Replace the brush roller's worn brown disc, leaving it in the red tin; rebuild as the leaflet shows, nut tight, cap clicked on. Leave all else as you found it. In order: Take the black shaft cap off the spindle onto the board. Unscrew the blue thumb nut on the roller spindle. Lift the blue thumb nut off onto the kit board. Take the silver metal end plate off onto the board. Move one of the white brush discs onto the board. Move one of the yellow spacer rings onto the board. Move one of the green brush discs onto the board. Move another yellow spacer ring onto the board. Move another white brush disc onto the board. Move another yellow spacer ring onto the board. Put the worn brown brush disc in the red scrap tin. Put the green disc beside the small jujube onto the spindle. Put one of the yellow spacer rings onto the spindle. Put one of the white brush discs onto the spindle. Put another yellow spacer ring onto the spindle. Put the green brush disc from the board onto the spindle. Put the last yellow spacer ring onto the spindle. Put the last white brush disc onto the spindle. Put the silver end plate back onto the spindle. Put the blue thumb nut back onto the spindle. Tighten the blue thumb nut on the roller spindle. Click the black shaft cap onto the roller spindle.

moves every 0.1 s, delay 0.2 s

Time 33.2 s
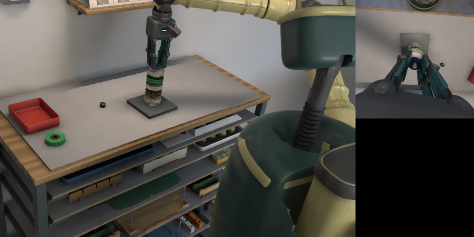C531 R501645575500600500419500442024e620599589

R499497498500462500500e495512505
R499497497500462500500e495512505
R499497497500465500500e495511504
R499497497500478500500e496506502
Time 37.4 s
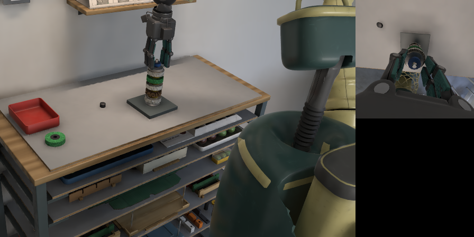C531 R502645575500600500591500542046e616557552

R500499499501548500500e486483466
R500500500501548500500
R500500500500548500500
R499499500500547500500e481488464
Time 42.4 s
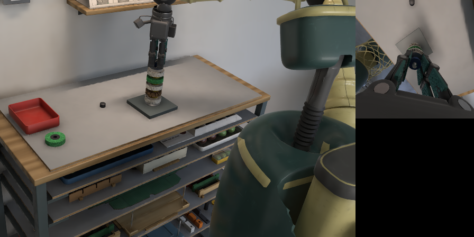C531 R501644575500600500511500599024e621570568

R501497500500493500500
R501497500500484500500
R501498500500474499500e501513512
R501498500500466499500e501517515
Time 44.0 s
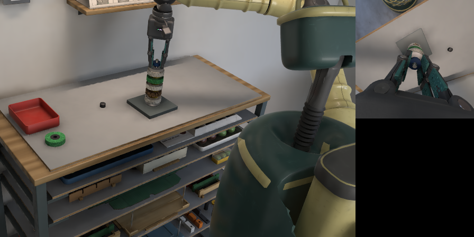C531 R501644575500600500401500488024e621593586

R500498500500462500500e497514508
R500498500500462500500e497513507
R500498500500462500500e497513507
R500499500500462500500e497513506
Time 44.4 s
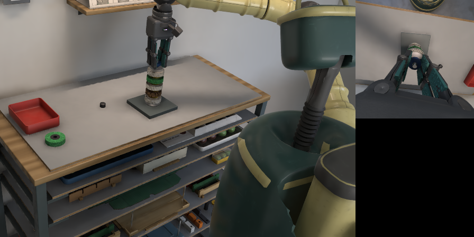C531 R501644575500600500419500441024e621598589

R500499500500463500500e497514506
R500499500500464500500e497513506
R500498500500470500500e497510504
R501498500501479500500e498506502
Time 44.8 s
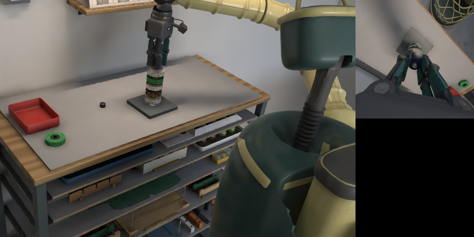C531 R501644575500600500469500405024e619605592

R501497500500489500500
hold
hold
R501499500
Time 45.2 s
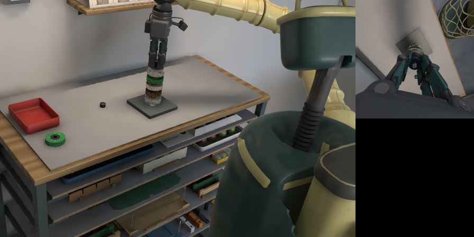C531 R501644575500600500489500401024e619608593

R501500500501500500521
hold
hold
hold
R499500499500502500500
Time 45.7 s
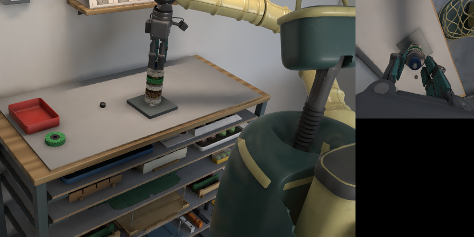C531 R502644575500600500490500401046e619607593

R500500499500509500500
R500500499500517500500
R500499499500525500500e501492497
R499499500500533500500e502490496
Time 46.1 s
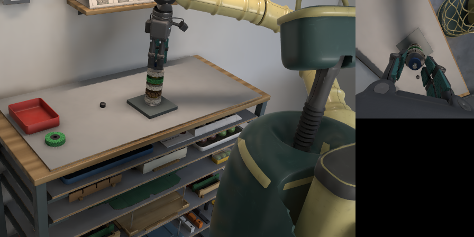C531 R502644575500600500480500402046e619607593

R500500500500541500500e503487494
R500499500500546500500e504484492
R500499499500547500500e504482491
R500500499500548500500e503482490
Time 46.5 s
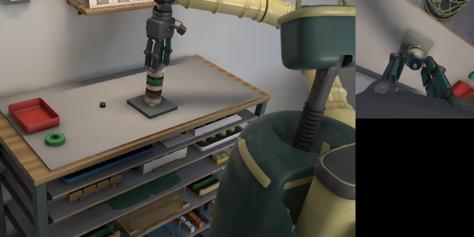C531 R502644575500600500433500426046e620602591

R499500500500548500500e503481490
R499499500500548500500e503481489
R500499499500548501500e503480488
R500500499501548500500e503481487
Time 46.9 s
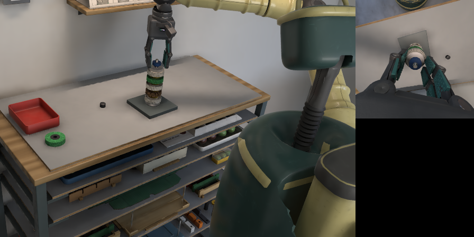C531 R501644575500600500400500498046e621592585

R500499500500548500500e501480487
R499499500500548500500e501479486
R500499500500548500500e501479485
R500499500500548500500e500479483
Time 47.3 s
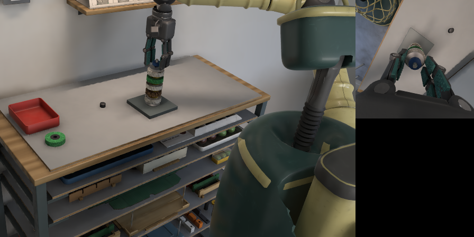C531 R501644575500600500418500558046e621586581

R500499500500548500500e500479482
R500499499501548500500e499478481
R500499499501548500500e498478480
R500499500500548500500e497478479
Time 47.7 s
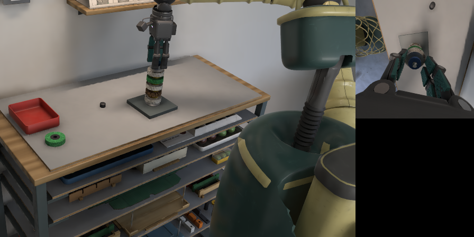C531 R501644575500600500486500599046e621574572

R500500500500548500500e496479477
R500500500500548500500e496478476
R500499499500548500500e494478474
R500499499500548500500e493478473
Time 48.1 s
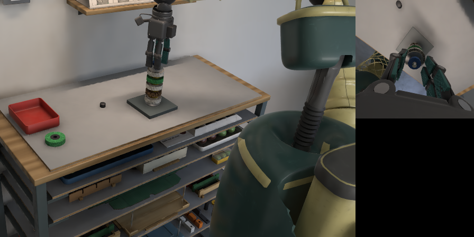C531 R502644575500600500547500588046e620567565

R499500499501548500500e492480472
R500499500501548500500
R500499500500548500500
R500499500500548500500e489482468
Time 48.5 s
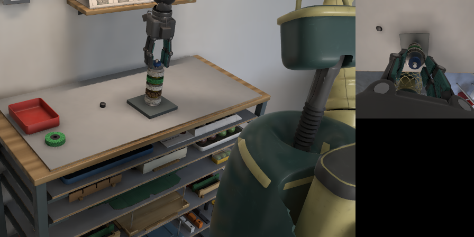C531 R502644575500600500597500525046e615556550

R500500500500548500500e488483468
R501500500500548500500e486484466
R500499499501548500500e484485464
R500499499501548500500
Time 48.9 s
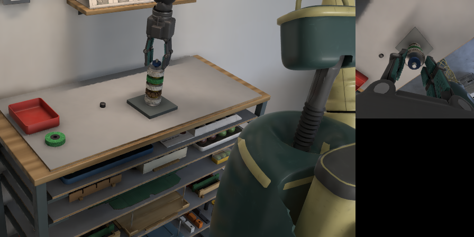C531 R502644575500600499589500455046e609548536

R500500500500548500500
R500500500500547500500e479492464
R499500500501543500500e481494468
R500500500501537500500
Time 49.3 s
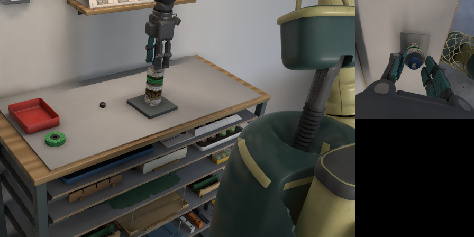C531 R502644575500600500545500410046e602544523

R500500500500529500500
R500500500500520500500
R501500500500511500500
hold
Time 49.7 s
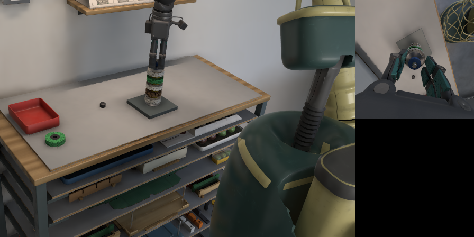C531 R502644575500600500492500400046e593542510

hold
R500500500500500500460
R499500500500500500460
R500500500500500500460
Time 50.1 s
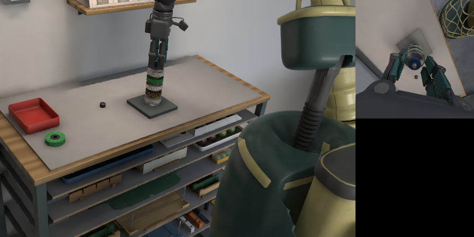C531 R502644575500600500489500401045e592542509

R500500500500500500468
hold
hold
R500499500500492500500
R500498500500482500500
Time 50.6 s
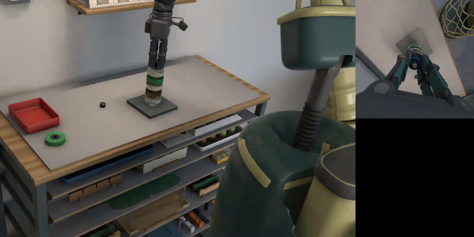C531 R502644575500600500489500401025e592542509

R500498500500471500500e516502523
R500498500500463500500e520504531
R500498500500459500500e521505534
R500499500500458500500e520507534
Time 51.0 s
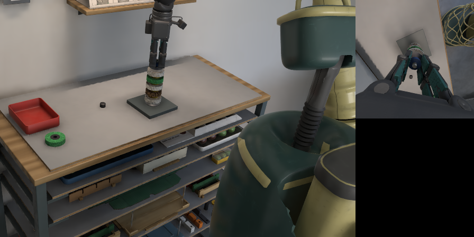C531 R502644575500600500514500401025e596542514

R500499500500458500500e519508534
R500499500499458500500e518510533
R500499500499458500500e517512533
R500499500499458500500e517514532
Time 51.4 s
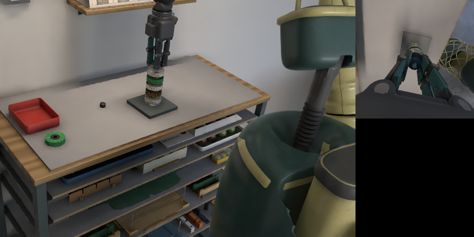C531 R501644575501600501575500434025e606546532

R501499500499458500500e515515532
R501499499499458500500e514515531
R501499499499458500500e512516530
R501499499499458500500e511518529
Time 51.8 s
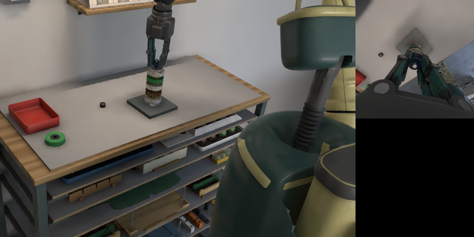C531 R501644575500600501599500483025e612551542

R501499499499458500500e510519528
R501499499500458500500e508519527
R501499499500458500500e507519526
R501499500499458499500e506519525
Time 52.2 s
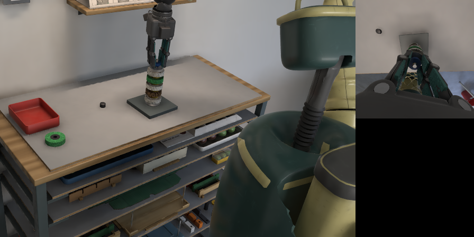C531 R501644575500600501589500545025e617558553

R501500500499458499500e504520523
R501500500500460499500e504519521
R501499500500468500500
R501499500500475500500
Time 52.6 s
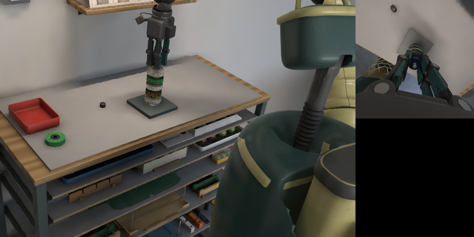C531 R501644575500600500538500592025e620568566

R501499500500472499500
R501499500500465499500e501517515
R501498500500461500500e502519517
R501498500500461500500e501518516
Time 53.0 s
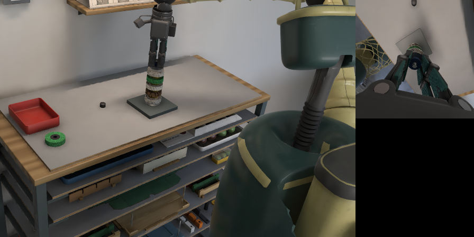C531 R501644575500600500501500600025e621572570

R501498500500461499500e500517514
R500499500500460499500e499517513
R500499500500460500500e499517512
R500499500500461500500e499516512
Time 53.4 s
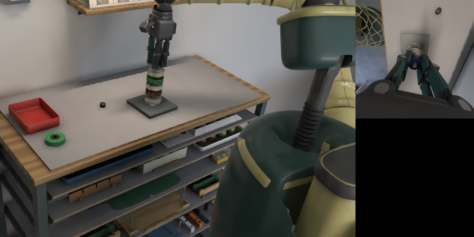C531 R501644575500600500439500579024e622582578

R500499500500460500500e499516512
R501499500500460500500e498516511
R501499500500460500500e498516510
R501499500500461499500e497516509
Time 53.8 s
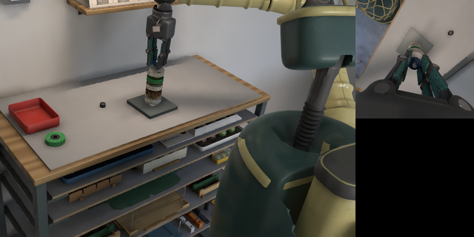C531 R501644575500600500407500538024e622588582

R501499500500461499500e497515509
R501499500500460500500e497515508
R500499500500460500500e497515508
R500499500500460499500e496515507
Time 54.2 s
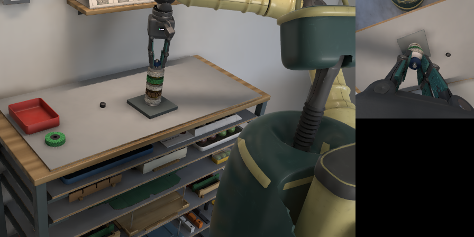C531 R501644575500600500404500472024e621596588

R500499500500460500500e496514507
R500499500500461500500e497514507
R500499500501461500500e496513506
R500499500501461500500e496513505
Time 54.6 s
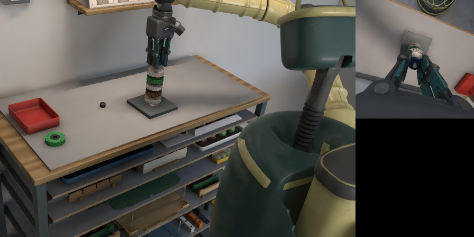C531 R502644575500600500437500422024e620603591

R500498500500469500500e496510504
R500498500500478500500e497505502
R500498500500489500500e498502501
R500498500500497500500
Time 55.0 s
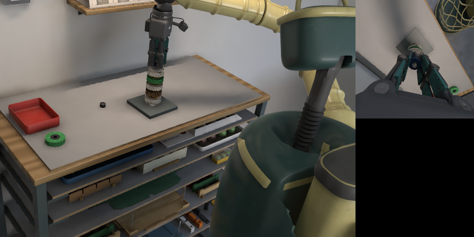C531 R502644575500600500479500402024e619607593

hold
hold
R500499500
R500499500501500500521
R500500500
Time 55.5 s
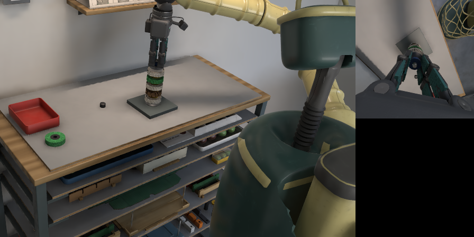C531 R502644575500600500489500401024e619608593

hold
hold
R499500499500502500500
R500500499500508500500
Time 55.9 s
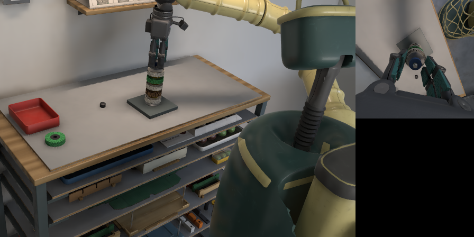C531 R502644575500600500489500401046e619608593

R500500499500516500500
R500500499500526500500e501492497
R500499499500534500500e502490496
R500499500500541500500e503486493
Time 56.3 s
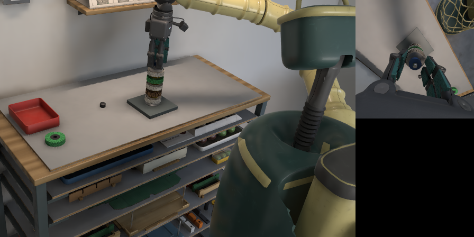C531 R502644575500600500466500406046e619605592

R500499500500545500500e504484492
R500500499500547500500e504483491
R500500499500548500500e504482491
R500499500500548500500e503481490
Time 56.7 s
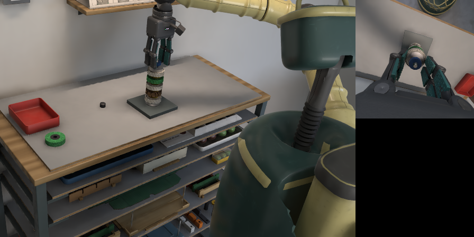C531 R502644575500600500421500439046e620601590

R499499500500548500500e503481489
R499500499500548501500e503481488
R500499499500549500500e503480488
R501499499500548500500e502480487
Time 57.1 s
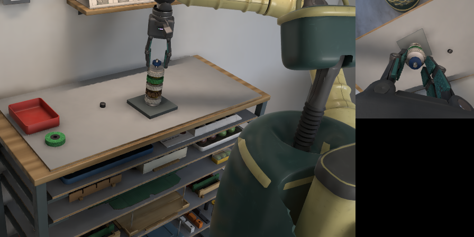C531 R501644575500600500401500516046e621591584

R500500500500548500500e502480486
R500500500500548500500e501480485
R500499500500548500500e500479484
R500499499501548500500e500478483
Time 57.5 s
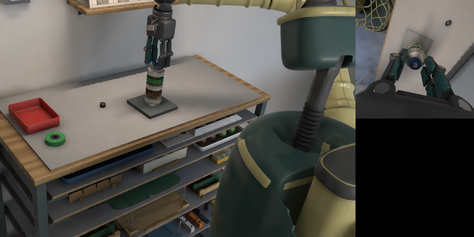C531 R502644575500600500437500578046e622582578

R499498499501548500500e499478481
R499499499500548500500e498478480
R500499500500548500500e498479479
R500499500500548500500e497478478
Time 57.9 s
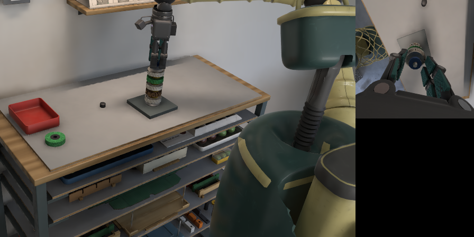C531 R502644575500600500495500600046e621575572

R500500500500548500500e496478476
R500500500500548500500e495478475
R500500500501548500500e494479474
R500499500501548500500e493479472
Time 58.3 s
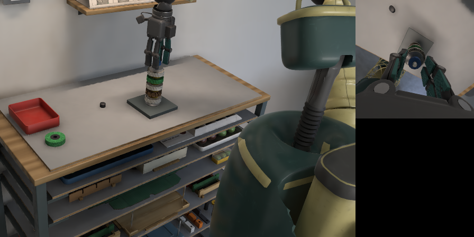C531 R502644575500600500570500572046e619563560

R500499499500547500500e491479470
R500499499500548500500e490480469
R500499500500548500500e488481468
R500500500500548500500e487482467
